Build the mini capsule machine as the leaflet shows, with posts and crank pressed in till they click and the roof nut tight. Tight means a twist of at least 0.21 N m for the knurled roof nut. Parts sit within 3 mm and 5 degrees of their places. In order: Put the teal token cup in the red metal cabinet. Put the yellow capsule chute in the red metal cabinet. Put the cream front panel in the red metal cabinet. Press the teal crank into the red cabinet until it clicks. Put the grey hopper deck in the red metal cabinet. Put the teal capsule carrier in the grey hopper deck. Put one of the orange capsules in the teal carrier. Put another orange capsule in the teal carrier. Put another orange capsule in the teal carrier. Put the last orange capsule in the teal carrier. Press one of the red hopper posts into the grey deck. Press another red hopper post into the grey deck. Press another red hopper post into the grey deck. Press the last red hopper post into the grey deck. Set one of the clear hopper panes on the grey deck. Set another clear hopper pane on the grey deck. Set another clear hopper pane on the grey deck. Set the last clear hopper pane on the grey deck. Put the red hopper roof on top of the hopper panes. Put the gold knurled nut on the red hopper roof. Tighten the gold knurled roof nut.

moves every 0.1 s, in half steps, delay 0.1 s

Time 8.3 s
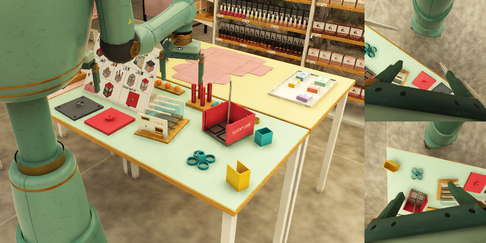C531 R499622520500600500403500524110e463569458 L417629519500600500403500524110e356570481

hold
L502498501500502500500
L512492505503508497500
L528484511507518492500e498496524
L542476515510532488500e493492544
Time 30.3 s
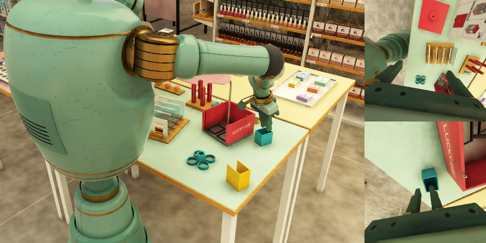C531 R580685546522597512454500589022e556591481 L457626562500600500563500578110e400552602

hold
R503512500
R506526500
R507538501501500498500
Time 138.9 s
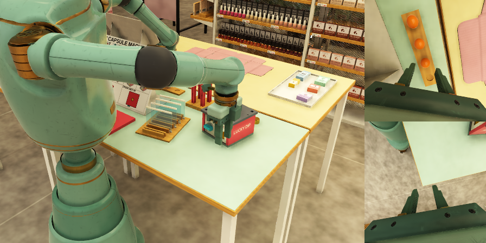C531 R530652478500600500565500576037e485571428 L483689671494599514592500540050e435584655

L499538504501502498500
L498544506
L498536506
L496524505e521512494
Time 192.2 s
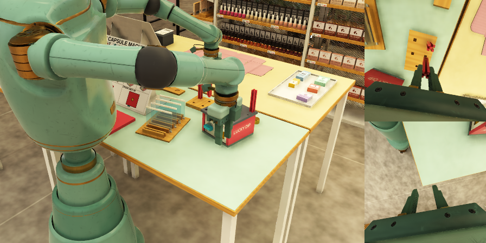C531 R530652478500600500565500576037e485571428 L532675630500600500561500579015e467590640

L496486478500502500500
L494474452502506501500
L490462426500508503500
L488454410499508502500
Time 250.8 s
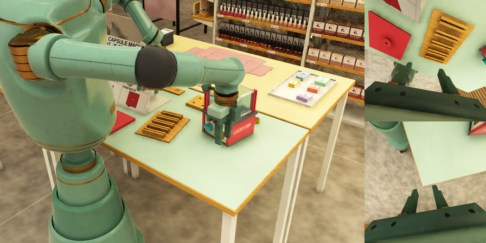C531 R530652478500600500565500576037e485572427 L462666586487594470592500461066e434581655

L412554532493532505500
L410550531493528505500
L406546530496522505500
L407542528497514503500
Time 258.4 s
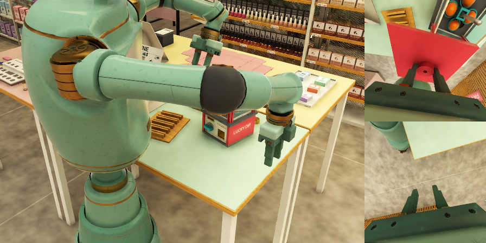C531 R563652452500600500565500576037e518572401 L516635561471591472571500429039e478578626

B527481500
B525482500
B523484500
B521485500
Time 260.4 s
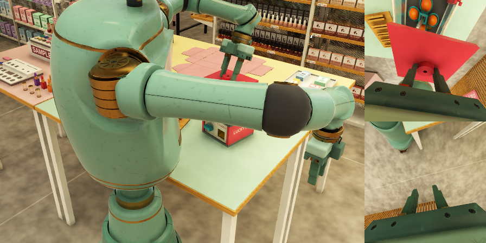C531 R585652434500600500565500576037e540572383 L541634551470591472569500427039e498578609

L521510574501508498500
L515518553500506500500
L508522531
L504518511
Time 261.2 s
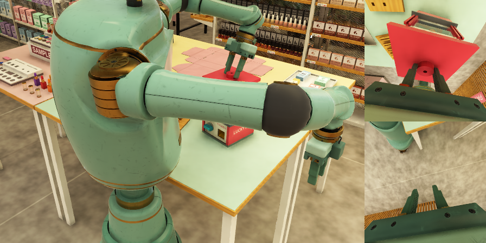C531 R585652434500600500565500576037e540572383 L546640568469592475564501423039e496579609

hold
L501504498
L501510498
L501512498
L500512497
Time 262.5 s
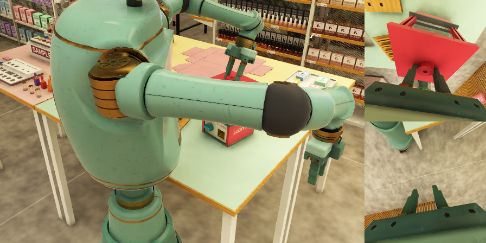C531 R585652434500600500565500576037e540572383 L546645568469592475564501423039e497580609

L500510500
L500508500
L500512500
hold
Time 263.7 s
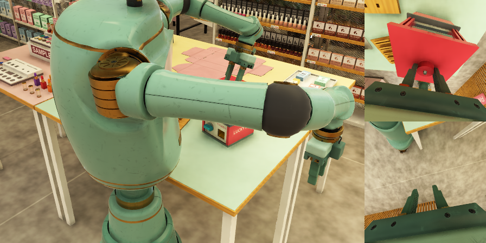C531 R585652434500600500565500576037e540572383 L546650568470592475563500423039e498581609

L500508500
hold
hold
hold
L500506500501500498515
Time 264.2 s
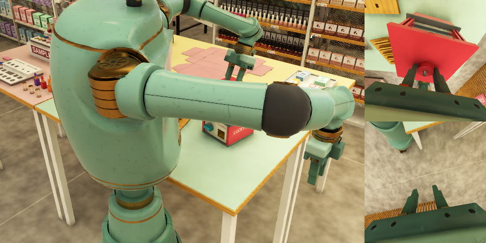C531 R585652434500600500565500576037e540572383 L546651568469592475563500423039e498581609

hold
hold
hold
L502496501
L508478507
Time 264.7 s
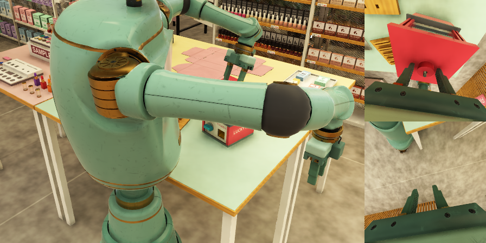C531 R585652434500600500565500576037e540572383 L546651568470592476563500423054e498581609

L519462514500496500500
L530454520503488497500
L550460530505472494500
L577474543511452491500
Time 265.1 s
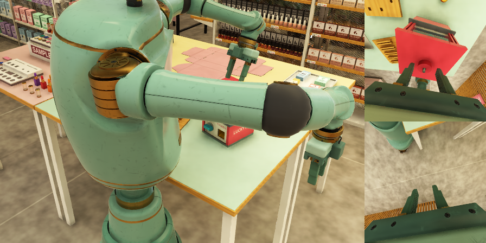C531 R585652434500600500565500576037e540572383 L550644571472593475567500425054e499580609

L589494547515440489503
L587512549519436490500
L576540544521434491500e525504490
L561570537521434491500e529510488
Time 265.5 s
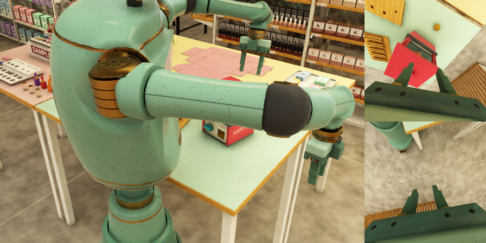C531 R585652434500600500565500576037e540571383 L568642581488596476591501458057e504580607

L543592529521440494500
L526606519518448497500
L514612512517454499500
L508612509517456499500
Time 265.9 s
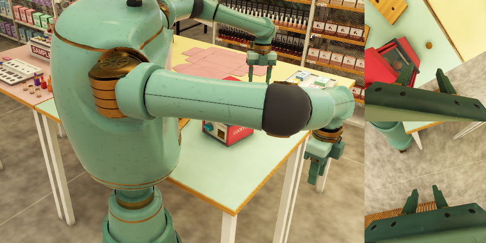C531 R585652434500600500565500576037e540571383 L578661587499599488600502502057e510584604

L505610510516460500500
L502600510513466500500
L499580507507476501500
L499552502
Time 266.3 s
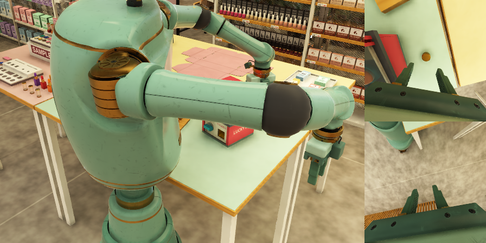C531 R585652434500600500565500576037e540571383 L579684590500600498595501532057e517594598

L498528499501498498500e511508491
L498514499
L499506502
hold
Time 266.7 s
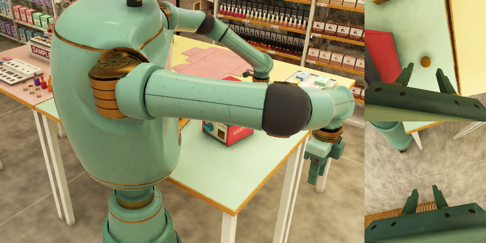C531 R585652434500600500565500576037e540572383 L579691590500600499593501536057e519597595

hold
hold
L500512500502498501500
L499526502
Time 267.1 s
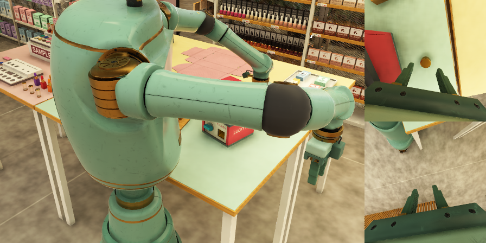C531 R585652434500600500565500576037e540572383 L579692590500600499593500536057e519597595

L499538502
L499542502501500498500
L500538500
L500526500
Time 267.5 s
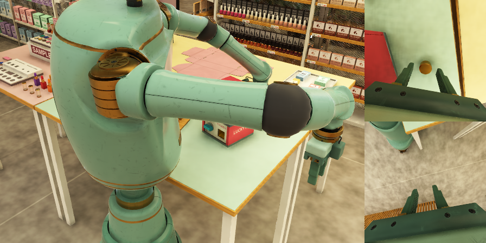C531 R585652434500600500565500576037e540572383 L579701590499600500593501537057e521602592

L498512499
hold
hold
L500500500500500500460
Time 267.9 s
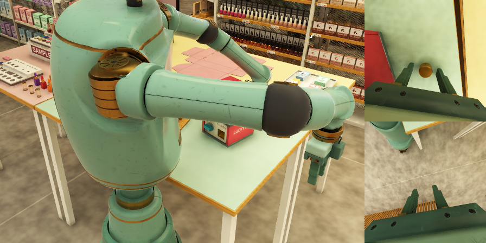C531 R585652434500600500565500576037e540572383 L579703590500600500593500537057e522604590

L500500500500500500460
L500498500500500500460
L499498502500500500490
L500496500500500500490
L500488500500500500490
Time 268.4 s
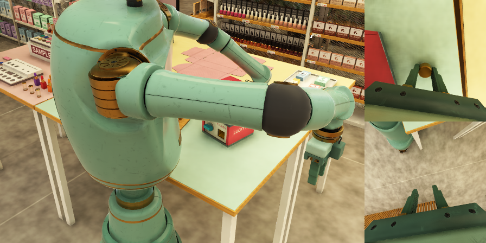C531 R585652434500600500565500576037e540572383 L579703590500600500593500537031e522604590

L500476500
L500470500
L500470500
L498482499
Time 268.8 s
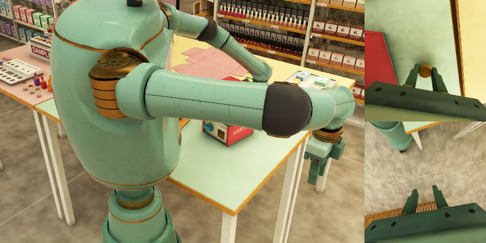C531 R585652434500600500565500576037e540572383 L579699590500600500593500537031e521602592

hold
hold
hold
L502482501500490500500
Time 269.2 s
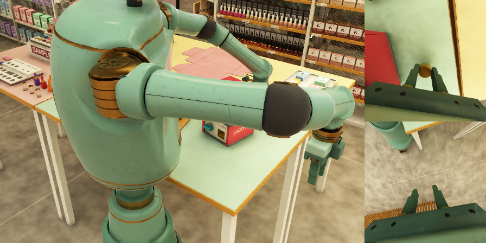C531 R585652434500600500565500576037e540572383 L579697590499600500593500537031e521600593

L503462500500478500500
L507434501500462500500
L510414501500446500500
L510402501500438500500
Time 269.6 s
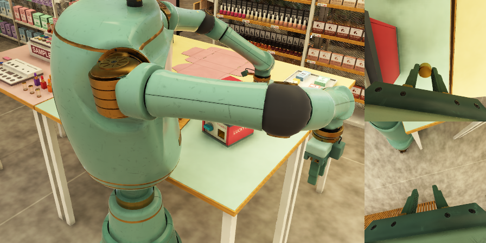C531 R585652434500600500565500576037e540572383 L581687591500600500583500556031e519596596

L508400499500436500500e489450519
L502404494499434502500e486452517
L494410489499434502500
L477418483499434502500
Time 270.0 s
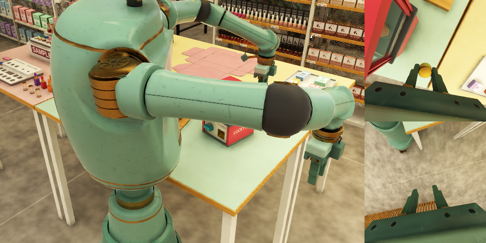C531 R585652434500600500565500576037e540572383 L582666590500600500547500588031e516586600

L463424476499434502500
L448434468500434500500
L433442461499434502500
L423450455499436502500
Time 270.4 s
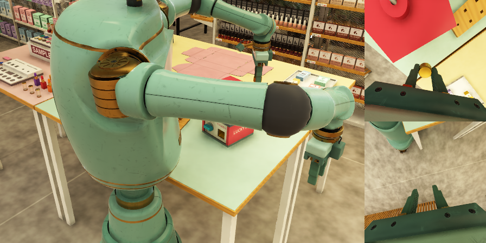C531 R585652434500600500565500576037e540572383 L573651584501600501500499600031e508579605

L417458449499438502500
L415462448499440502500
L417466449499442502500
L430480458497452503500
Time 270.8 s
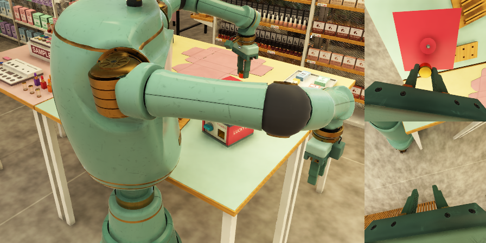C531 R585652434500600500565500576037e540572383 L556641573501600501456500590031e495577610

L447494470497464503500
L470508482499478502500
L488516492
L496514499
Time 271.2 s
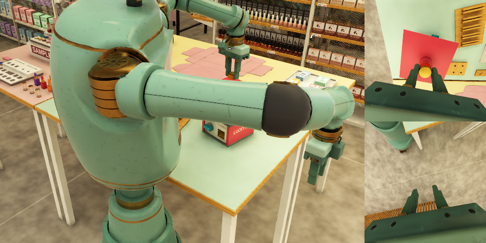C531 R585652434500600500565500576037e540571383 L547641568501600500436500577031e489577611

L497508500
hold
hold
hold
L500506503
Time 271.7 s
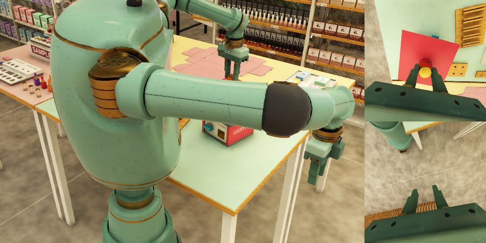C531 R585652434500600500565500576037e540571383 L546643568500600500436500577031e489577611

L500514503
L500516503
L500512500500508500500
L500506500500548500500
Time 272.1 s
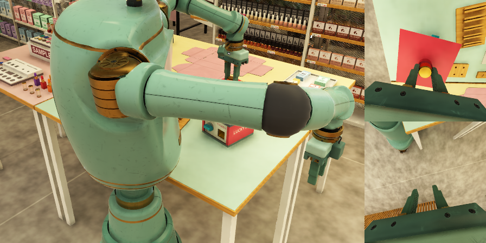C531 R585652434500600500565500576037e540571383 L546645568500600500437500578031e489577611

L500506500500590500500
L499506502500610500500
L499506502500616500500
L499504502500614500500
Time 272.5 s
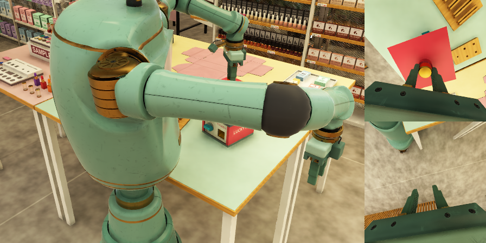C531 R585652434500600500565500576037e540571383 L546645568500600500497500600031e489577611

L499504502500614500500
L500504503500616500500
L500504503500616500500
L500504503500614500500
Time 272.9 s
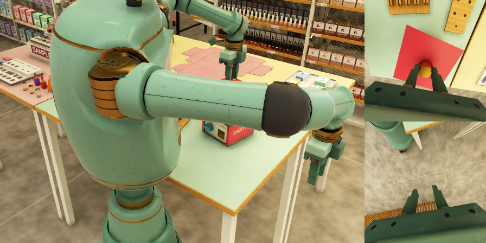C531 R585652434500600500565500576037e540572383 L546645569500600500574500568031e489577611

L500504503500616500500
L500504503500616500500
L500504503500614500500
L500504503500614500500
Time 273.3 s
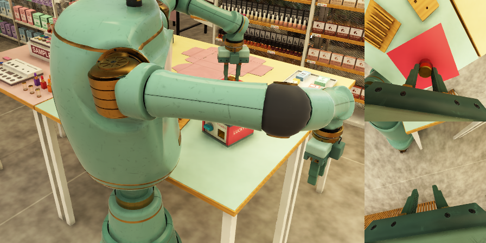C531 R585652434500600500565500576037e540571383 L547646569500600500599500488031e489578611

L500504503500614500500
L500504503500616500500
L500504503500616500500
L502504501500616500500
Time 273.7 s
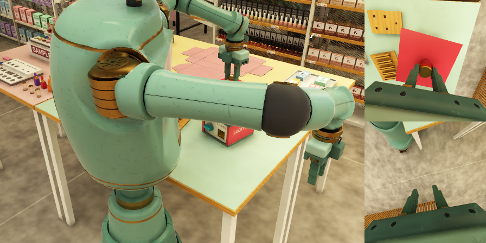C531 R585652434500600500565500576037e540571383 L547646569500600500556500417031e490578611

L502504501500614500500
L502502501500616500500
L502502501500614500500
L502502501500614500500
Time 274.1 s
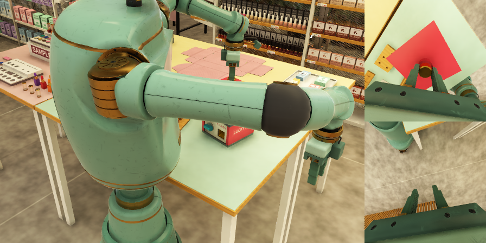C531 R585652434500600500565500576037e540571383 L547646568500600500474500403031e490578611

L502502501500608500500
L502502501500568500500
hold
hold
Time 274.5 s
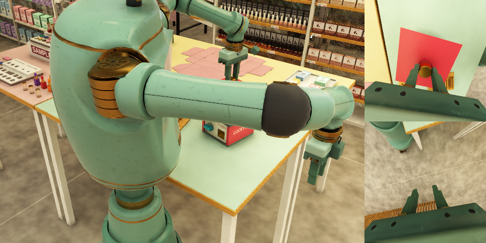C531 R585652434500600500565500576037e540571383 L547646568500600500423500436031e490578611

L502502501500502500500
hold
hold
L502502501500500500514
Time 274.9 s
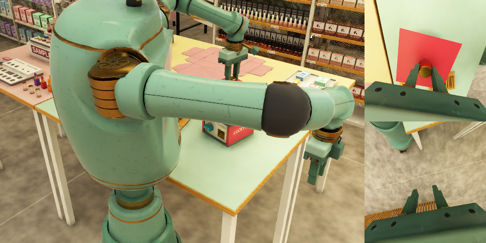C531 R585652434500600500565500576037e540571383 L547646568500600500423500437031e490578611

L502502501500500500511
hold
L500500500
L498500499500492500500
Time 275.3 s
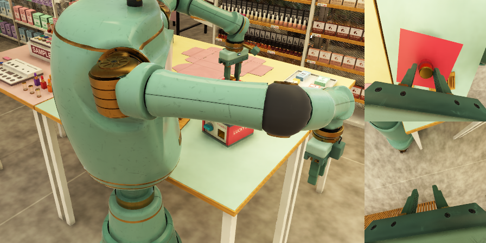C531 R585652434500600500565500576037e540571383 L547646568500600500423500436042e490578611

L499500502500454500500
L499500502500414500500
L499498502500396500500
L500498500501392498500
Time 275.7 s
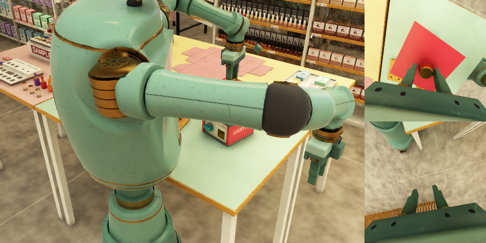C531 R585652434500600500565500576037e540571383 L547646569500600500457500410042e490578611

L500498500501392498500
L499500502500392500500
L499500502500390500500
L497498500500390500500
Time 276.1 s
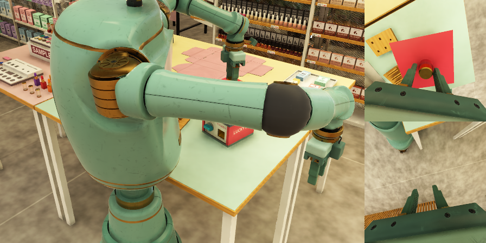C531 R585652434500600500565500576037e540571383 L547646569500600500536500407042e490578611

L498498499500390500500
L498500499500392500500
L497500500500392500500
L497498500500392500500
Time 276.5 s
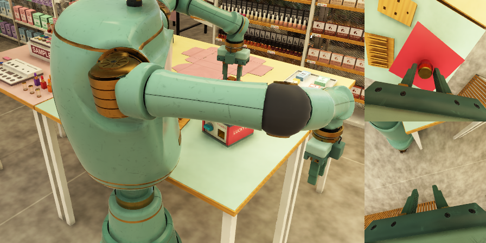C531 R585652434500600500565500576037e540571383 L547646569500600500593500463042e489578611

L498498499500392500500
L498500499500390500500
L498500499500390500500
L500500500500390500500
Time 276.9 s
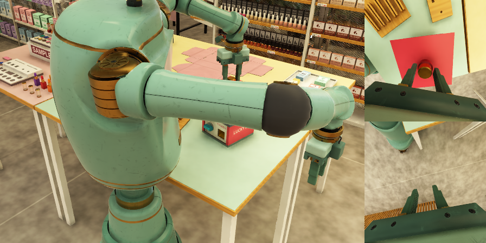C531 R585652434500600500565500576037e540571383 L546646569500600500590500543042e489578611

L500500500500392500500
L498500499500392500500
L498498499500392500500
L498498499500390500500
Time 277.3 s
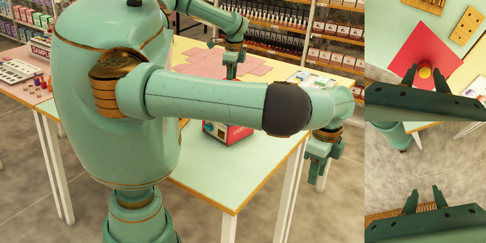C531 R585652434500600500565500576037e540571383 L546646569500600500530500595042e489578611

L498500499500390500500
L500500497500396500500
L501500498500418500500
L502498501500446500500
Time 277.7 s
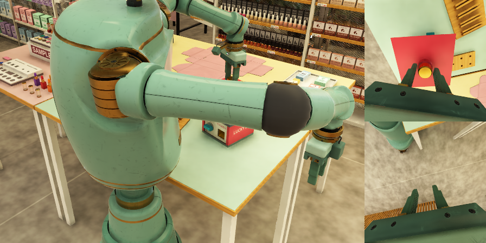C531 R585652434500600500565500576037e540571383 L546646568500600500454500589042e490578611

L499498502500474500500
hold
hold
L500500500500500500500
L500500500500500500460
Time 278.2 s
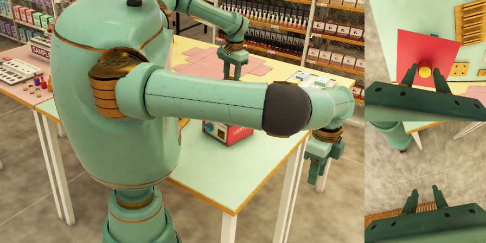C531 R585652434500600500565500576037e540571383 L546646568500600500439500579042e490578611

L500500500500500500460
L498498499500500500469
hold
L498498499500508500500
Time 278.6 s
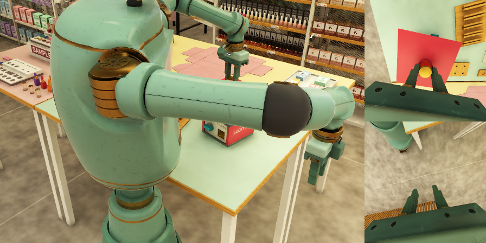C531 R585652434500600500565500576037e540571383 L547646568500600500439500579031e490578611

L497498500500548500500
L497498500500590500500
L497498500500608500500
L499498502500614500500
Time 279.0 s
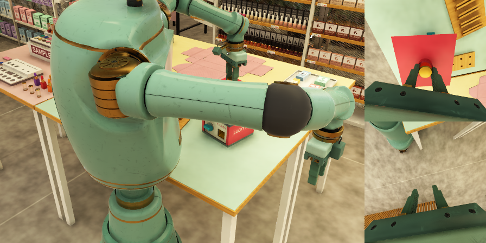C531 R585652434500600500565500576037e540571383 L547646568500600500469500595031e490578611

L499498502500614500500
L499498502500612500500
L497498503500612500500
L497498503500614500500
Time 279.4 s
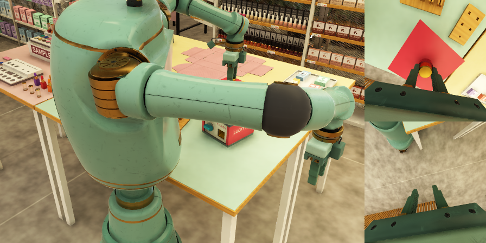C531 R585652434500600500565500576037e540571383 L547646568500600500551500586031e490578611

L499500504502614501500
L499500504502612501500
L499500504502612501500
L499500504502612501500
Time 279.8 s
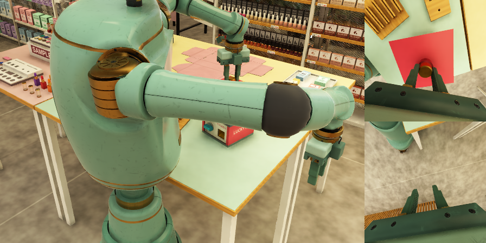C531 R585652434500600500565500576037e540571383 L547646568500600500598500517031e490579611

L499500504500612500500
L502500504500612500500
L502500504502612501500
L502500504501614498500
